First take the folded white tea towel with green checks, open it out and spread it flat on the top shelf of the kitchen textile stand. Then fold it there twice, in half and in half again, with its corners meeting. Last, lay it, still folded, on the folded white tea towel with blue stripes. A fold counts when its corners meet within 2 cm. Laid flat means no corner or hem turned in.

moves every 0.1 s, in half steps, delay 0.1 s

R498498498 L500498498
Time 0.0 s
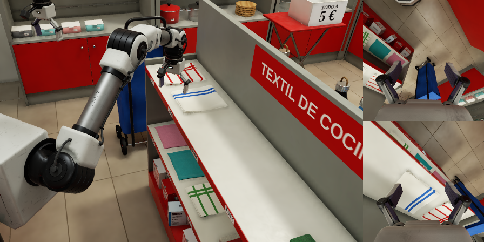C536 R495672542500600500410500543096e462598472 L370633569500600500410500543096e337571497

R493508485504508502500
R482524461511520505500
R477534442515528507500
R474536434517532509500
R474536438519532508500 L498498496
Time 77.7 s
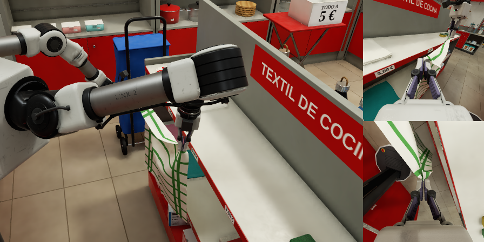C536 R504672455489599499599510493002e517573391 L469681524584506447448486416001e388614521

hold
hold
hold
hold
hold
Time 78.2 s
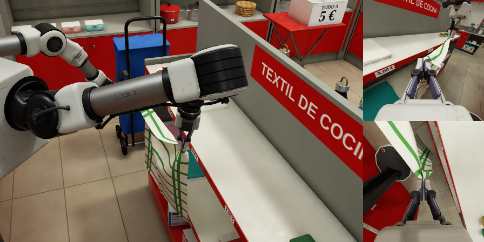C536 R504672455489599499599510493002e517573391 L469681524584506447448486416001e388614521

hold
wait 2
R498498496 L496496498473498516500
R500500496 L496496498445496533500
R499502494 L496498498428494545500
R499502494 L498498498428494547500
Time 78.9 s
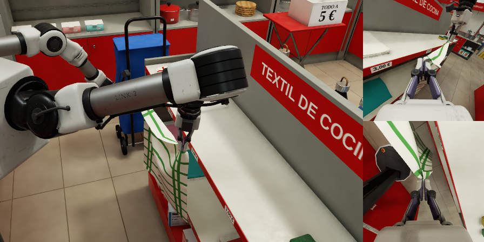C536 R505672455489599499599511493002e517574391 L469681524585506447451467419001e388614521

R499502494 L498498498428494547500
R499500494 L498496498430496545500
R499500492 L496498498428496545500
R497502492 L496498500428494545500
R497502494 L496498498428494547500
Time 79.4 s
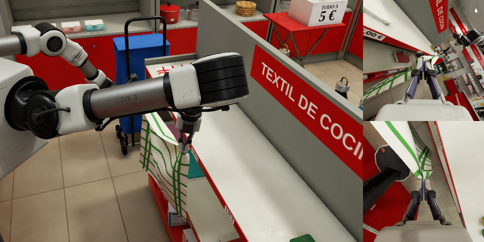C536 R505673454489599499599511493002e517576389 L469681524584506447478413456001e388614520

R499502494 L498498498428494547500
R499500494 L498498498428496547500
R499502494 L496498498432496542500
L496498498454496528500
L496498498481498512500
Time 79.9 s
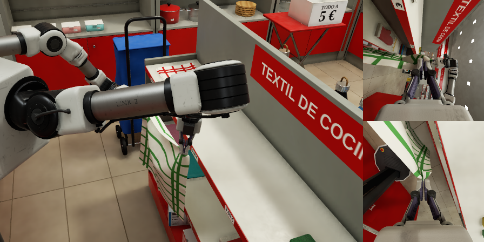C536 R506674453489599499599510493002e518579387 L468681524584506447519404519001e388614521

hold
hold
hold
hold
hold
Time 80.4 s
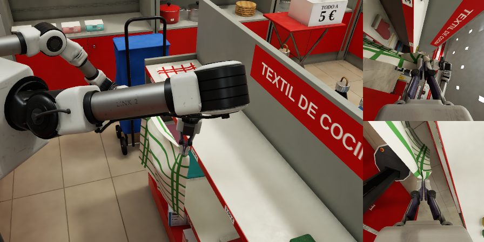C536 R506675453489599498599510493002e518579387 L468681524585506447521405523001e388614521

R496496496
hold
hold
R496498496
hold
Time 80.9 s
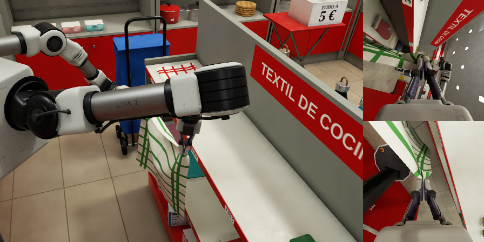C536 R505674453489599499599510493002e518579386 L468681524585506447521405523001e388614521

hold
hold
hold
hold
hold
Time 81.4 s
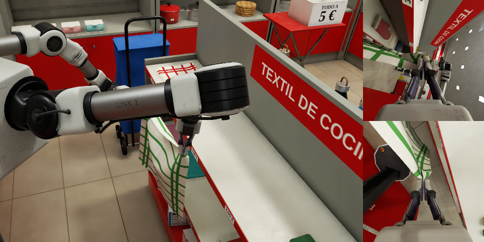C536 R505674453489599498599511493002e518579386 L468681524585506447521405523001e388614521

hold
hold
hold
hold
hold
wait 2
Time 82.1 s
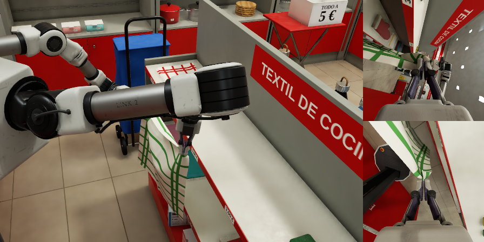C536 R505674453489599498599510493002e518579386 L468681524585506447521405523001e388614521

hold
hold
hold
hold
hold
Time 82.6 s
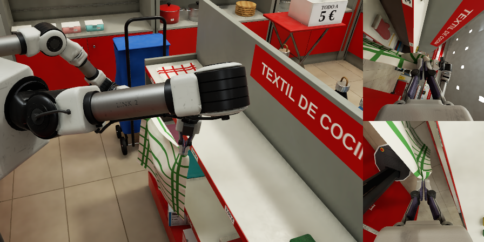C536 R505674453489599498599510493002e518579386 L468681524585506447521405523001e388614521

hold
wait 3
R500498496
R499498494
R499496492
R499496490
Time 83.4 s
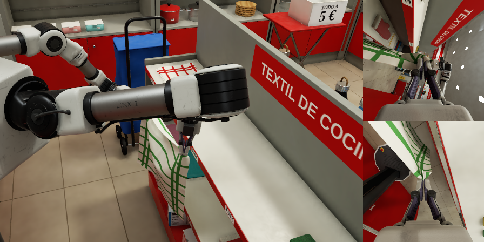C536 R506674452489599499599511493002e518581385 L468681524585506447521405523001e388614521

R501496492
R501498490
R499498492
R499498492
R499496492
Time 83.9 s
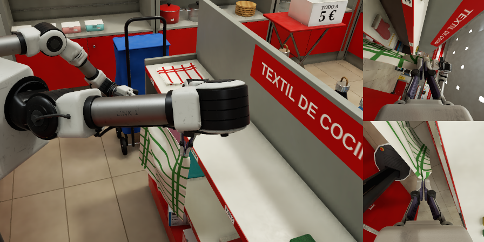C536 R506674451489599499599511493002e519586381 L468681524585506447521405523001e388614521

R501496490
R501498490
R501498490
R499498490
R499496490
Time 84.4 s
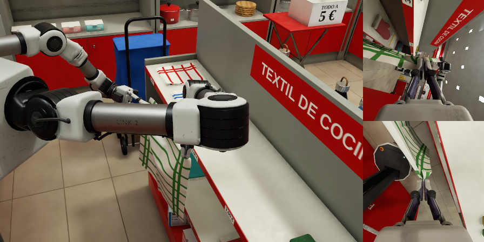C536 R507674450489599499599511493002e519592377 L468681524585506447521405523001e388614520

hold
hold
R498498496
hold
hold
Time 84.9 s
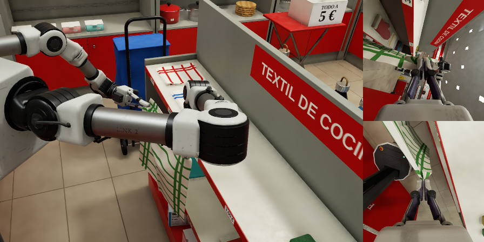C536 R507674449489599499599511493002e519597375 L469681524584506447521405523001e388614520

hold
hold
hold
hold
hold
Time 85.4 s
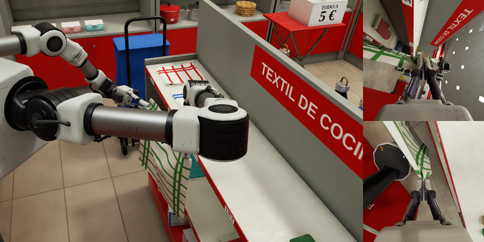C536 R507674449489599499599511493002e519596375 L469681524585506447521405523001e388614520

hold
hold
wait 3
R521508508505500493500 L511502505502496498500
R544518520513500487500 L523508512502494498500
R559522531514500483500 L530512517502492498500
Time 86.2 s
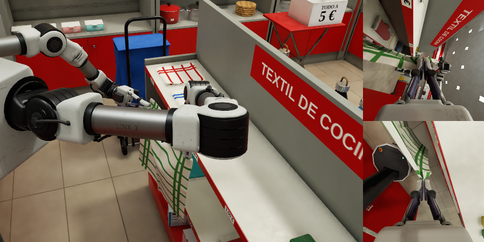C536 R511676451493600502599507493002e519594376 L471682525585506448520405522001e388617520

R562522537514498481500 L528512520502492498500
R566518544512496479500 L526508520502490498500
R567514552514494479500 L522508522502490498500
R572510562518494478500 L518506522502490498500
R577508569522492478500 L514506523502490498500
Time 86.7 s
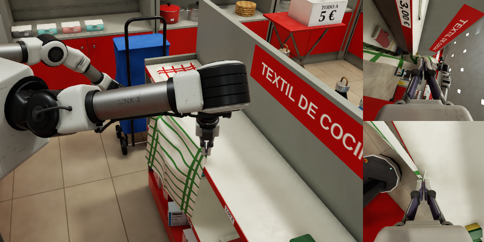C536 R528681463508599513600492496002e519578394 L478684530588505454517404522001e387625519

R579506579524490478500 L512506523504488498500
R578504587526488478500 L508504523504490498500
R573502596526484476500 L506504524504490498500
R569500600524482476500 L504502522502492500500
R564500605522480476500 L504502518502492500500
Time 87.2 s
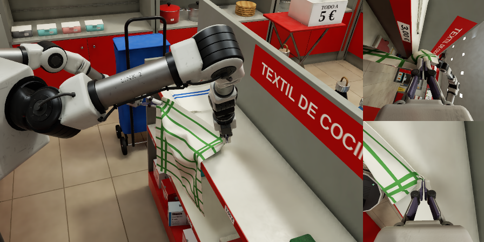C536 R547683484523592532597475503002e516573418 L481686536592505461514403520001e386630519

R560502603522482478500 L503500516504492500500
R551502600520484480500 L503502512506492497500
R545502592517486484500 L503500508
R531500578515488487500 L498500500504498498500
R520500562511492491500 L495498494
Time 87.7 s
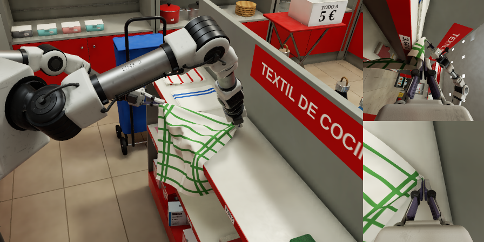C536 R559685507530583548591461511002e512579441 L482687540594506466513402518001e385633519

R513498551511494491500 L493496491504500500500
R509498549511494491500 L488496483504504498500
R505500552511494493500 L484498475506508497500
R495500555512494495500 L481500466506510495500
R487502555510494495500 L478500462506512495500
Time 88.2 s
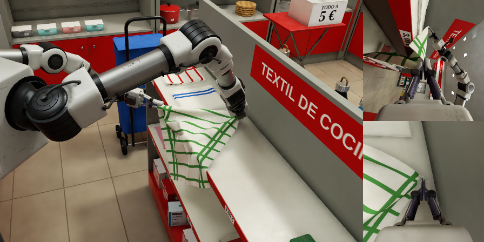C536 R561686519531578555589456512002e509583449 L481687537593506463512402514001e386630519

R481500554508494497500 L476502458505512493500
R477500554506494497500 L476500460507512491500
R473502553504494498500 L481500464507510491500
R471502555504494496500 L483502467505508491500
R469502555504496496500 L486504473505506491500
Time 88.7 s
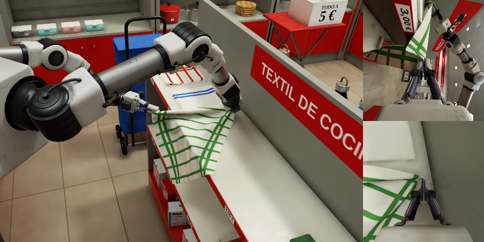C536 R557687534529574560587454515002e503589461 L476689527590503456507400507001e387627519

R469500557506496495500 L488504481505506491500
R471500555506496495500 L491502489507504493500
R473498557506496495500 L493502493508502495500
R473496555506496495500 L496502496508500495500
R473496553506496495500 L496502498506498497500
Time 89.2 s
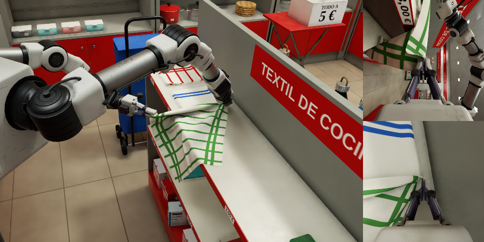C536 R552687548530572563586451516002e498593468 L475690525589501454502400502001e387628518

R479498536506498495500 L496500500
R487498515
L498498498502500500500
hold
hold
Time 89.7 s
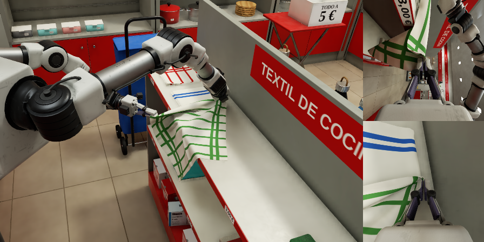C536 R549687554530569566584449515002e494597472 L475691525589501455501400500001e387628518

hold
L494496499
R491496495
hold
hold
L496496498
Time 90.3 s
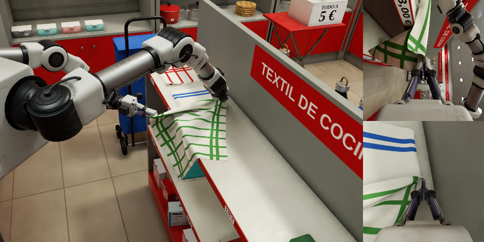C536 R549687554530569566584449515002e494596472 L475690525589501455502400500001e387628518

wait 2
R495500514506502497500 L503496512506496499500
R497500532510504495500 L510498527510492499500
R498502544512504495500 L513498537512490499500
R498500544512504497500 L513498537512488497500
R496502541514504497500 L511498531512490497500
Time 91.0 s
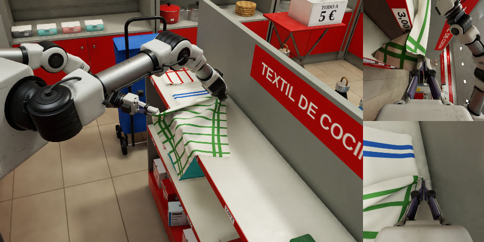C536 R549688559532566568584447512002e492601475 L477690529591503458501400495001e386629519

R491502537512504499500 L508498525510490499500
R489502533512504499500 L506498522510492499500
R485500530510502499500 L504498520508492497500
R488500517 L501498512506496497500
hold
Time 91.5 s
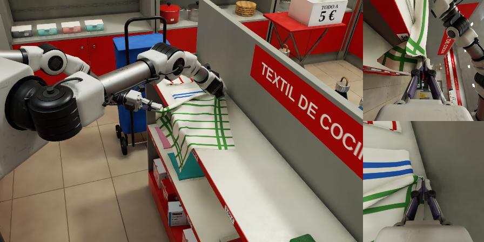C536 R548689570535559573584446504002e488612479 L480691537594505465500401486001e385633519

hold
hold
hold
hold
hold
R491496493
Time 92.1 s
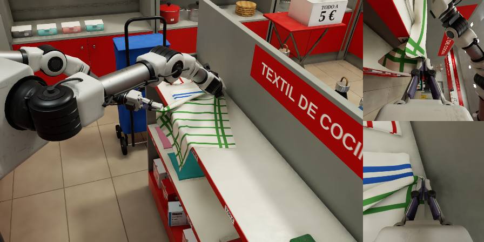C536 R548689571535559573584446504002e488613479 L480691537594505466500401485001e385633519

hold
hold
hold
hold
R491496491502502500514
R491496491502504500518
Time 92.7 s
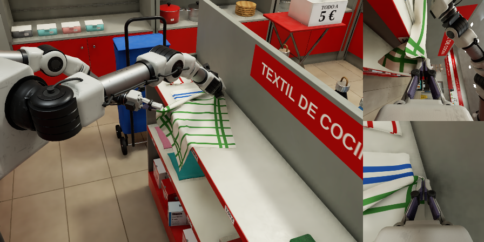C536 R548689571535558573584446504005e488612479 L480691537594505466500401486001e385633519

R491496491500508502500
R489494489499510506503
R482478478497514516500
R475462466498518524507
R474454456499524528500
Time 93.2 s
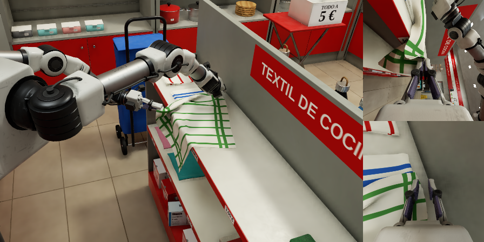C536 R547686568536562569589454495030e488604479 L480691537594505466500401486001e385633519

R476460452499528528506
R479466450499532528500
R484472451498532526505
R486478457498530522500
R486484461500526518500
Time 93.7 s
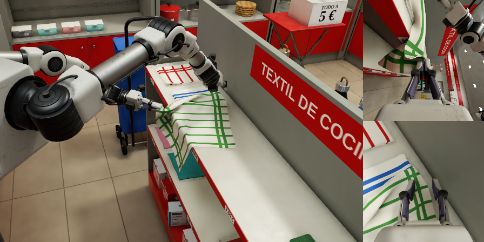C536 R544679560537570561593473475041e488591476 L480691537594505466500401486001e385633519

R486488461499526514507
R488490457499530514500
R488490453499534514506
R489494447501538514500
R489496445501538514506
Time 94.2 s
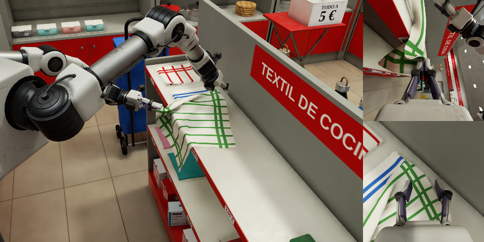C536 R543676550542576550585486450054e488581474 L480691537594505466500401486001e385633519

R491500443501540512500
R493500442499540510506
R495502442499540510500
R497502442501540508507
R499504440501542506500
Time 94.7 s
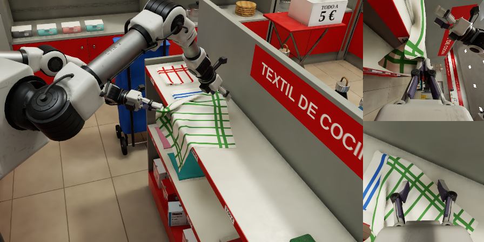C536 R543676539548580537568493427070e487576472 L480691537594505466500401486001e385633519

R499504442501542506506
R499506444500542504500
R499508444500542504500
R499512446500542500500
R501516448500540500503
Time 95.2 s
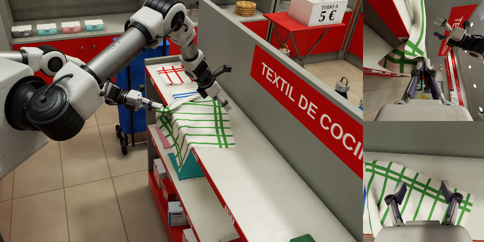C536 R544678526554581520539497408080e488573470 L480691537594505466500401486001e385633519

R501526450500540498500
R503534449502538496500
R506540451502536496500
R506538457502532496500
R503526472502522498500
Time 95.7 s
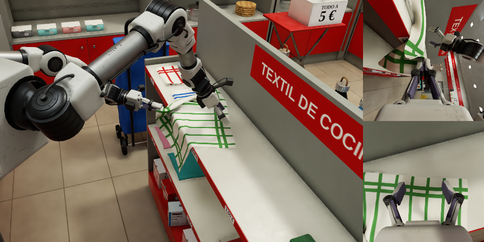C536 R546685514560580503508498400083e488577472 L480691537594505466500401486001e385633519

R499510488500508498503
R496498496500500498503
hold
R496496496500500500500
hold
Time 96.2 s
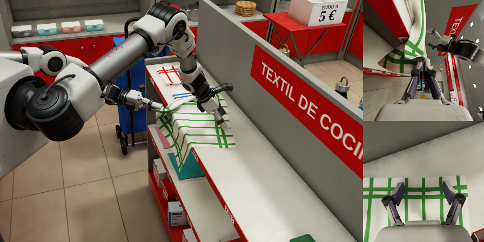C536 R546688512561579500502498400086e489580472 L480691537594505466500401486001e385633519

R498498498
hold
hold
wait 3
R500498500
R500498502
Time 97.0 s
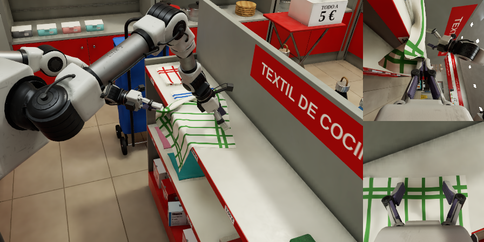C536 R546688512560580500502498400086e489580472 L480691537594505466500401486001e385633519

hold
hold
hold
R497506510502500498500
R496518524
R495526533502500498500
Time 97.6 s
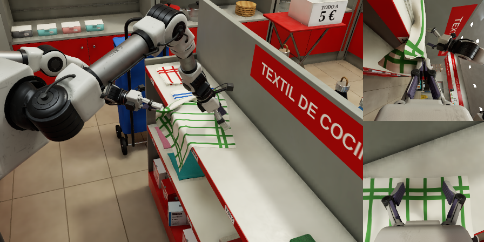C536 R547689514561579500502499400086e489581473 L480691537594505466500401485001e385633519

R495524533504498498500
R496514520
hold
hold
R496496496500500500500
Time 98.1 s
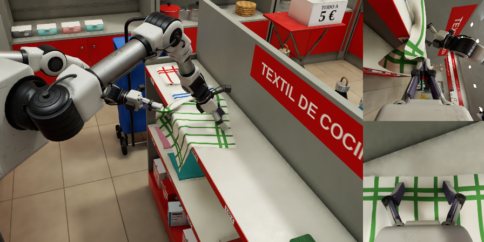C536 R546693520562579502502500400086e486587477 L480691537594505466500401486001e385633519

hold
hold
hold
R498498496
R498500496
R498502496
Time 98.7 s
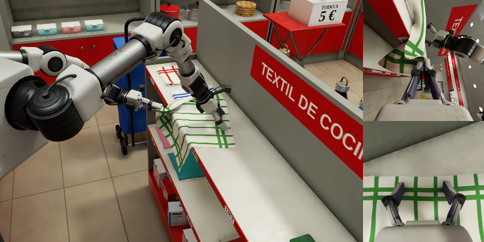C536 R546693519562579502502500400086e486588477 L480691537594505466500401486001e385633519

R496502498
R496502498
R498498498500500500497
R498496496500500500508
hold
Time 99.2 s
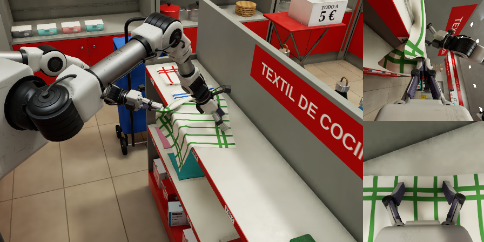C536 R546694519562579501502500400085e486588477 L480691537594505466500401486001e385633519

R498498498
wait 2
R498500498
R504502498502498500500
R518502494502490498500
R537500491502484498500
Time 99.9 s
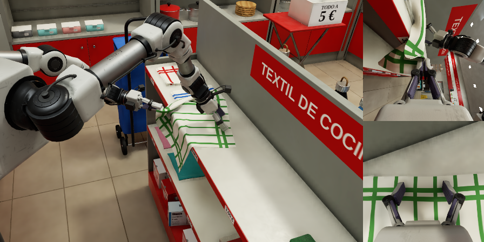C536 R547694519562579502503500400085e487588477 L480691537594505466500401486001e385633519

R551500487500478498500
R559500485502474498500
R559500485502474496500
R559500487501474494500
R555500487501476494500 L491498491
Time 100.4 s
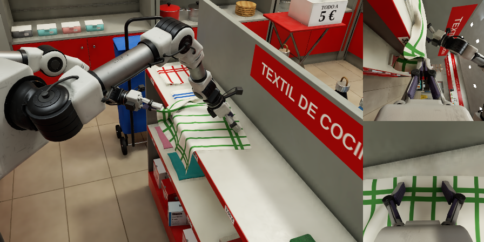C536 R558694517562578513520500402085e495589470 L480691537594505466500401485001e385633519

R547500484503480494500 L488500483500500500515
R532500477502488496500 L483502469500500500514
R522500472502494498500 L482504461500500500527
R515500468 L481502464
R513500465 L481500472500502500517
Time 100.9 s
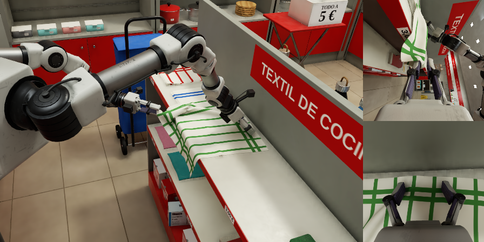C536 R569694513562575522533500406085e502591463 L478692532594505466500401485017e387628518

R512500459 L477498486
R514500451 L466496501500502500506
R515500444 L442492519
R517500440 L418488529500500500510
R519500440500500500500 L403482535
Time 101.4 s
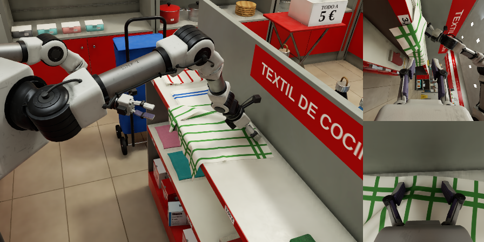C536 R572694504562575522534500406085e507589456 L471692531594506466501401485040e387622520

R517500442 L401480533500502498510
R515500448 L402478531
R510500459 L414480524
R506500475 L445486515
hold
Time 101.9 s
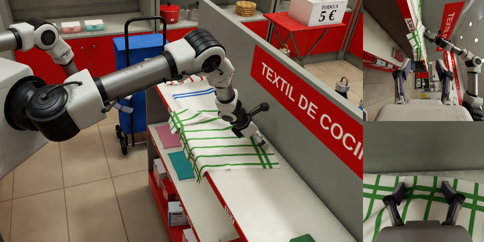C536 R577694491562575523534500406084e513588445 L448687538594505466500401485060e377612531

L496498500
hold
L498498498500500500500
hold
hold
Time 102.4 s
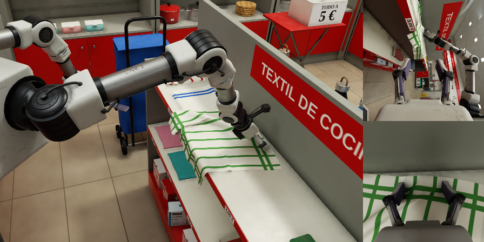C536 R577694490562575522534500406085e513588444 L446687539594505466500401485060e376612532

hold
hold
hold
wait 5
R495496494500500502500
R478474484495504512500
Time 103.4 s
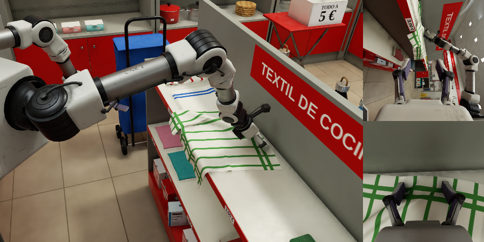C536 R577694490562575522534500406085e513588444 L446687539594505466500401485060e376612532

R455452474492506523500
R428454464491508531500
R412474458491510535500
R405492454489512537500
R406498456489512537500
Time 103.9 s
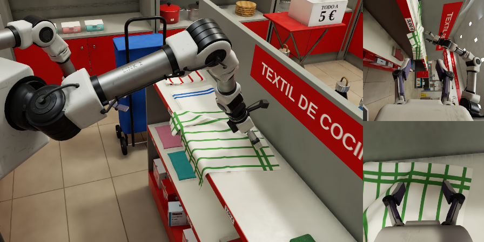C536 R566687484548586515529501404085e514577435 L446687539594505466500401485060e376611532

R405500454489510537500
R405500454489510535500
R408506456491508533500
R412516460491508531500
R420530463493506529500
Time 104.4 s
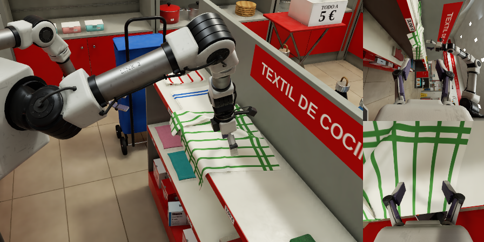C536 R544687474522597506520501402085e514572426 L446687539594505466500401485060e376612532

R431536468494504523500
R456526480497502514500
hold
hold
hold
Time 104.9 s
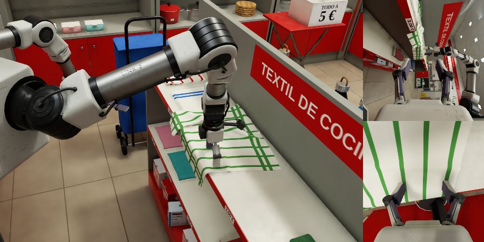C536 R531694469507600501517500402085e515574425 L446687539594505466500401485060e376612532

R498498496
R498500496
R498502496
R496502498
R496502498
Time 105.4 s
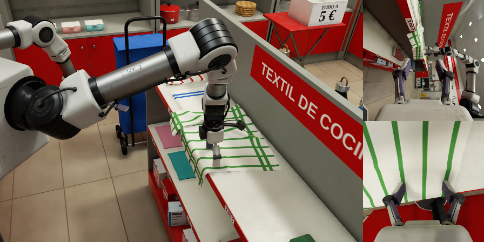C536 R531694468507600501517500401085e516574425 L446687539594505466500401485060e376612532

R496502498
R498502498
R498502498
R496502498
R496498498
